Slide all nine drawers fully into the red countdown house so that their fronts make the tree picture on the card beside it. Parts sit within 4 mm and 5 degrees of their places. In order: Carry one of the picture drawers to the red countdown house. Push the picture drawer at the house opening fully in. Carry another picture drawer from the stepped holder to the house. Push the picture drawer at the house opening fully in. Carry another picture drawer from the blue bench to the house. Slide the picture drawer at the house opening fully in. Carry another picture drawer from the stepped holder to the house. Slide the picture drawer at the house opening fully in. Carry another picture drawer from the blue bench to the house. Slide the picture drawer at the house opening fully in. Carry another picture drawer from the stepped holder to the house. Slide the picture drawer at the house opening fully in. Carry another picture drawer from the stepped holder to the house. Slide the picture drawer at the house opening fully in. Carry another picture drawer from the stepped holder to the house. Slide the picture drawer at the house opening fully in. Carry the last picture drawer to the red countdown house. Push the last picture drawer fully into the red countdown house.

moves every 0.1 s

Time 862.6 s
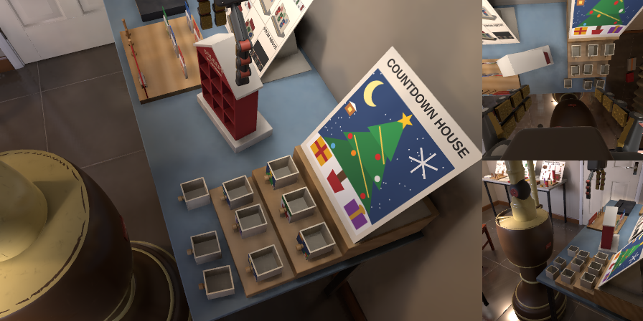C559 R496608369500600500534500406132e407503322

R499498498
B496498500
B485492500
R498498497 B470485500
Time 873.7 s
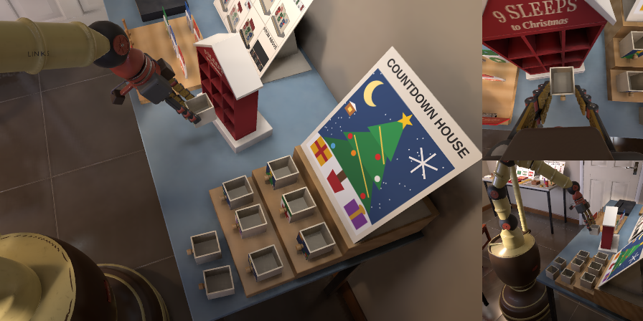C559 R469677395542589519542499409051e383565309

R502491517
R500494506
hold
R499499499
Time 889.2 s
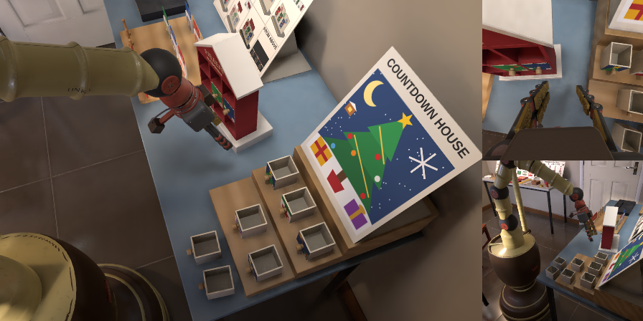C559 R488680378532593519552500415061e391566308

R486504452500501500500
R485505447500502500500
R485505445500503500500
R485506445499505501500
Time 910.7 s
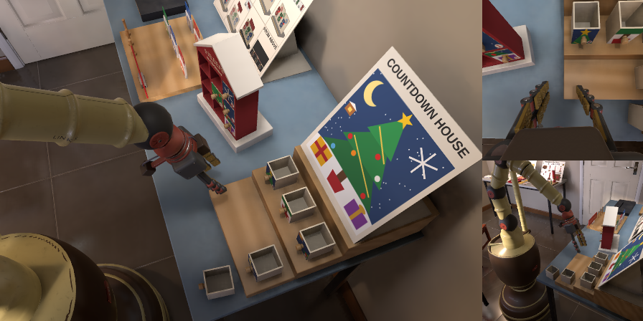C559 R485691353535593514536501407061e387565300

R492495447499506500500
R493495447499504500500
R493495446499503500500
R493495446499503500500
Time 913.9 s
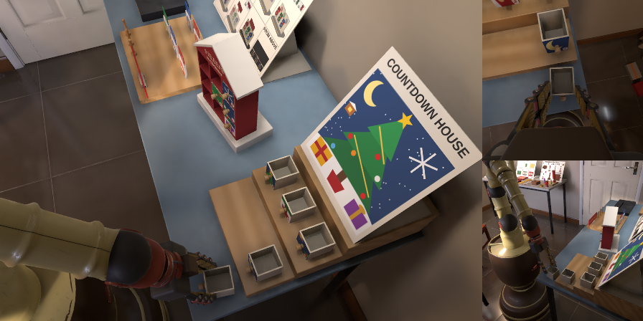C559 R482700296537593508519500402052e379565290

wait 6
R499499500
hold
hold
hold
R496494502500498500500
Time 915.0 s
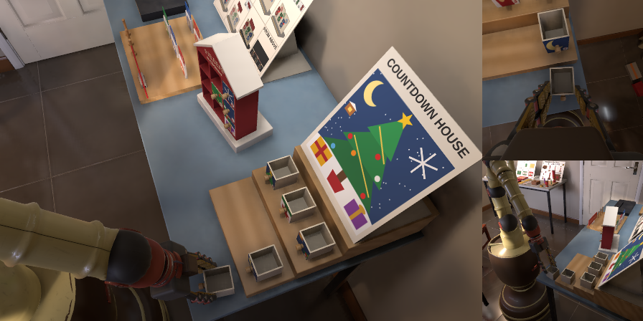C559 R482700296537593508519500402051e379565290

R493488506500497499500
R487481516501496498500
R481478528501494497500
R478481540501494498500
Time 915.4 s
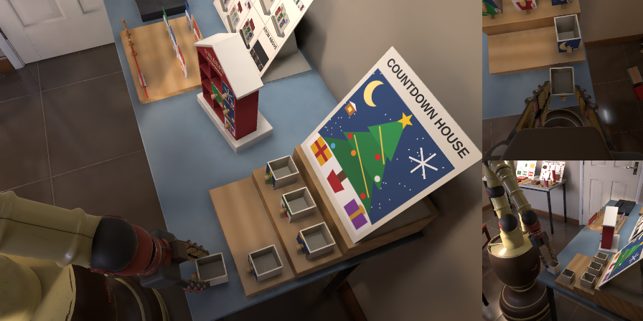C559 R477694303539592510525500403051e369564290

R478486549501494498500
R482490553501495499500
R484493555502496499500
R486495556502496499500
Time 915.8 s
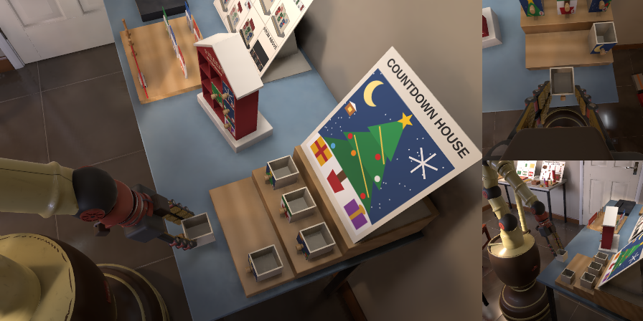C559 R470690325540591512531499405051e363564288

R487496557502496499500
R489497557502497500500
R490498558502497500500
R491499558502497500500
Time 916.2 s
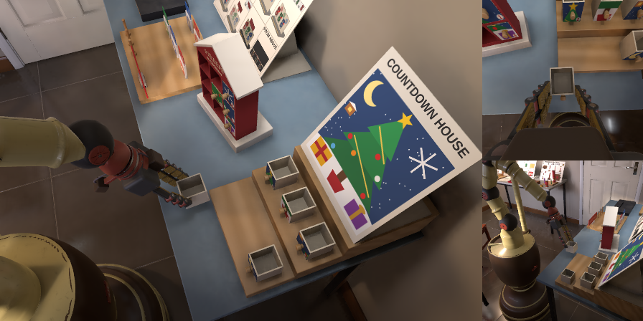C559 R466689349541590514535499406051e368564290

R492499557502497499500
R492499557502497499500
R493499557502497499500
R495499558502497500500
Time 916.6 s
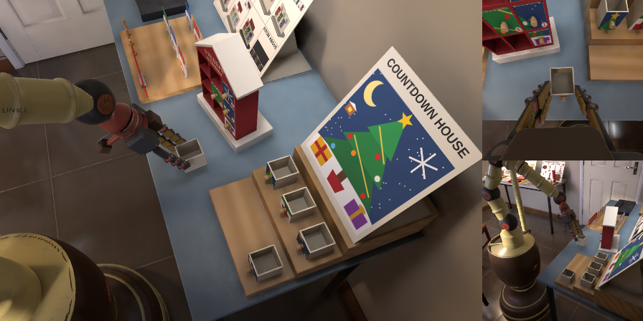C559 R463689370542589516538499407051e376566299

R496499558502497500500
R496499557
R496499556502498499500
R497499552502498499500
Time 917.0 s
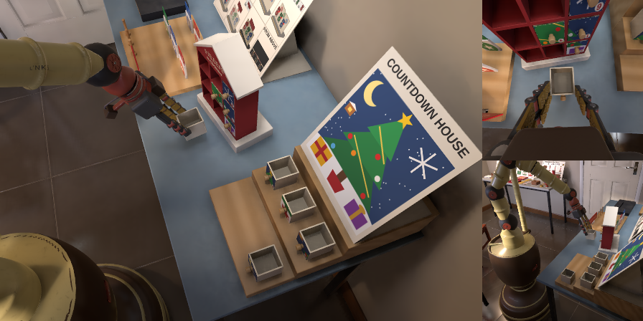C559 R462689397542589518541500409051e384569312

R498499546
R499499533501498500500
R500499520
R500498508
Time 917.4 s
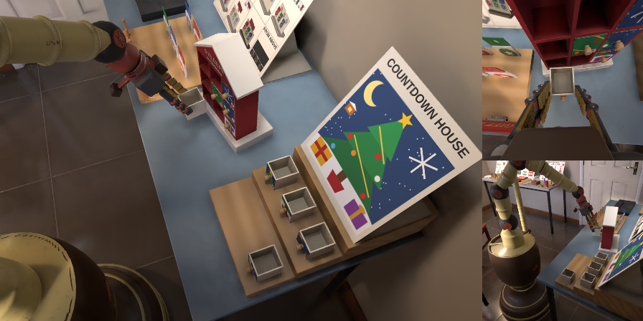C559 R462690413542589519543500410051e387572322

hold
hold
hold
R501500500
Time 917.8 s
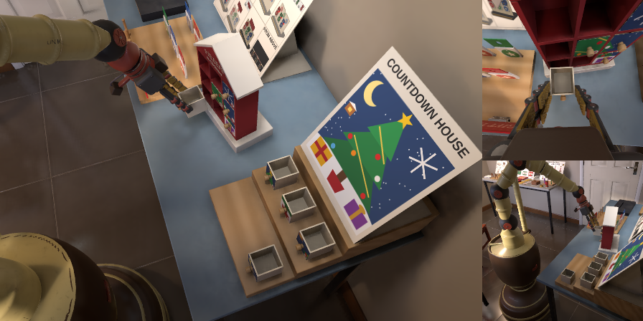C559 R462689413542589520543500410051e387572322

R503500502
R504500504
R504500505
R504501505
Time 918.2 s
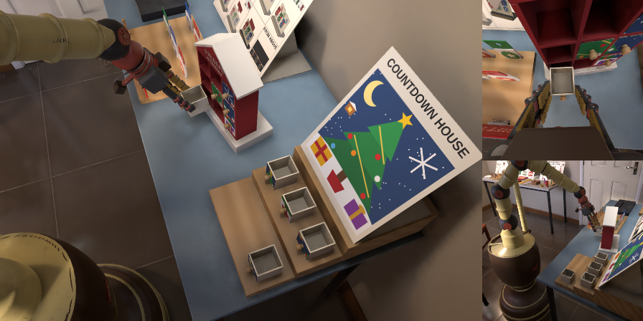C559 R463690415542589520543500410051e389573324

R505500505
R509498503499497503500
R515496504498493505500
R518496505498492506500
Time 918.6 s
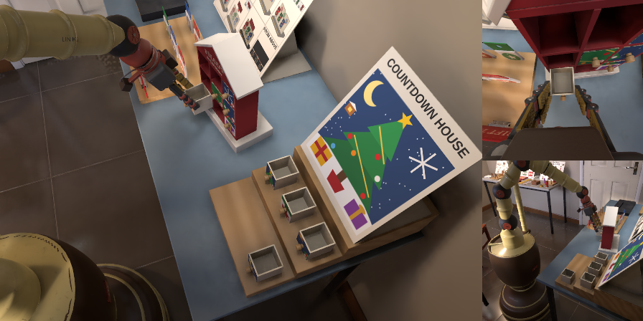C559 R467690417537590520547501412051e392573327

R515496505497494505500
R508497503498497503500
hold
hold
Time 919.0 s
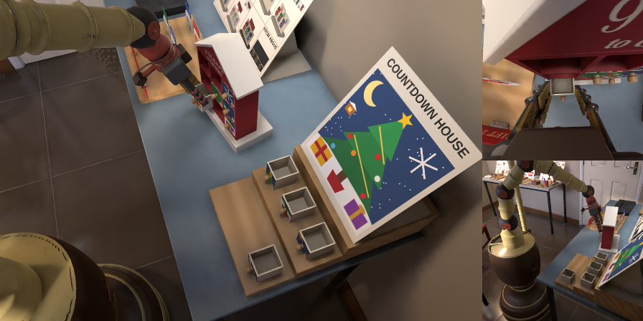C559 R471689419531593520552501414051e396574329

hold
R499499498500500500515
R499499499500500500510
hold
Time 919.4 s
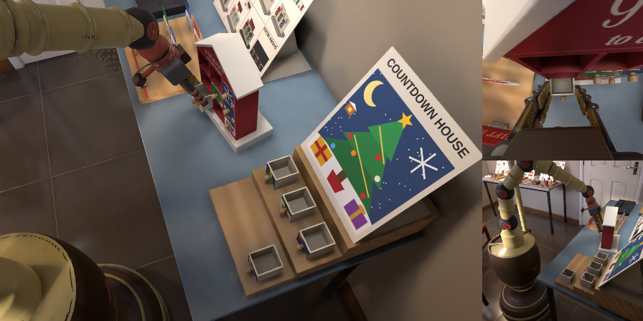C559 R471689419532593520552500414052e396574329

hold
R500497498
hold
R497498497
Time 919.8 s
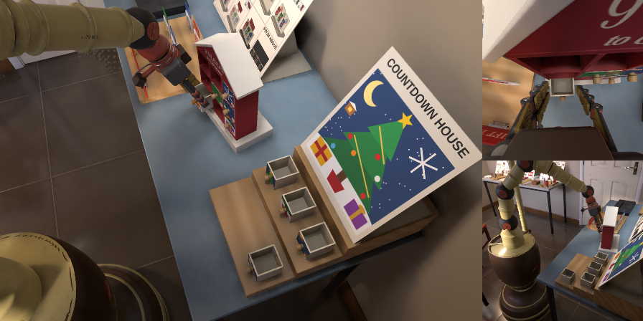C559 R471689419532593520552500414061e396574329

R493500495
R485501490
R476502484
R476504478
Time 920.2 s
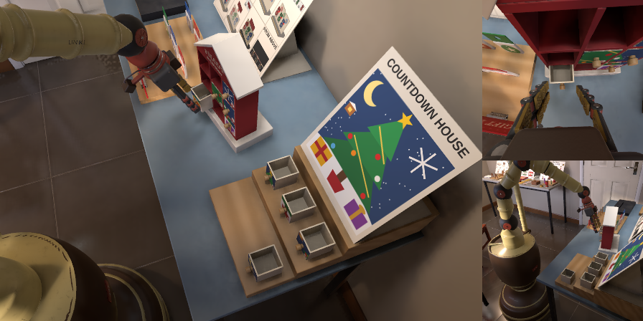C559 R466691415532593520552500414061e392573325

R486506474
R499507475
R510506480
R515504490
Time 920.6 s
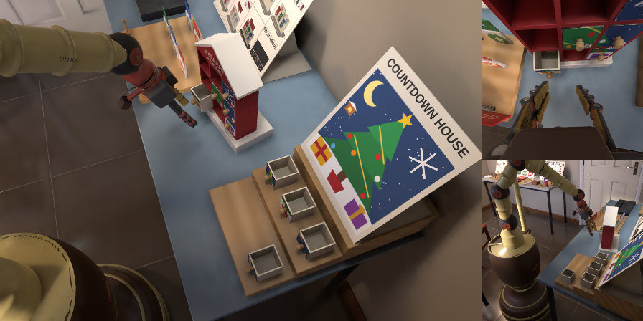C559 R465694405532593520552501414061e390571320

R518500501499500500500
R518498508
R515498509
R511497507
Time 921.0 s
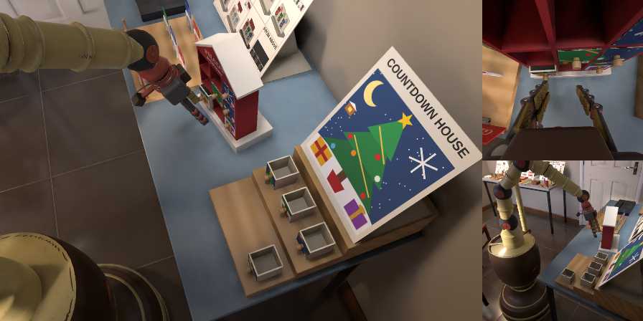C559 R472694408531593519552500415061e395573324

R508496504
R504497501
R501499500
R500498500
hold
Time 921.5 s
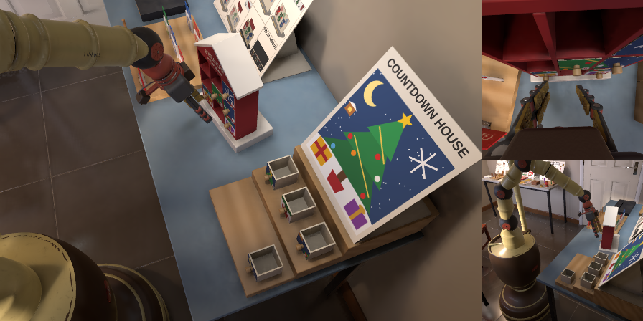C559 R474694409532593519552500415061e396574325

hold
hold
hold
R500497498
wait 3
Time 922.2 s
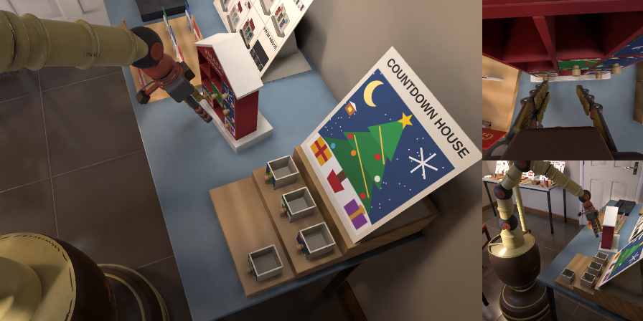C559 R474694409532593519552500415061e396574325

R500497493
R500495485
R504492472500501500500
R510489462500502500500
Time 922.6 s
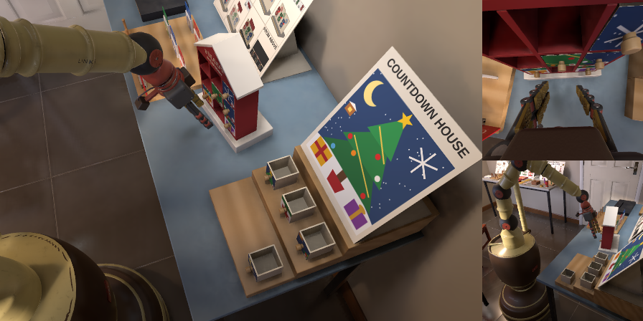C559 R475692401532593519551500414061e395572321

R518485456500503500500
R525483454500504500500
R530483454500505500500
R533482456499505500500
